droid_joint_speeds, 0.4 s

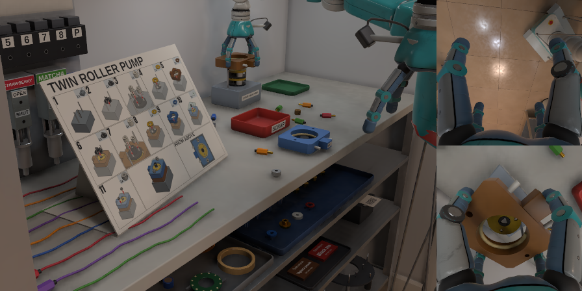R joints 90 89 -101 50 114 -86 -66, 433 -691 145, -1 -1 -100, 73 69 -1, 118, tips 0 -66 124, 64 0 125, 0 65 124, -64 0 125. L joints 88 69 -50 105 -72 112 -30, 418 280 265, 0 0 -100, 0 -100 0, 126, tips 0 73 123, 73 0 123, 0 -73 123, -73 0 123. Torso joints 407. Base. Camera 808 845 484, -18 -91 -37, -98 19 1

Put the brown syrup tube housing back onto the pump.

[-0.21, -0.01, 0.02, 0.09, 0.06, 0.21, 0.03, 0.18, 0.000, 0.000, 0.000, 0.000, 0.000, 0.000, 0.000, 0.000, 0.000, 0.000, 0.000, 0.000, 0.00, 0.00, 0.00, 0.00, 0.00, 0.00, 0.00, 0.00, 0.000, 0.000, 0.000, 0.000, 0.000, 0.000, 0.000, 0.000, 0.000, 0.000, 0.000, 0.000, 0.000, 0.000, 0.000, 0.000]
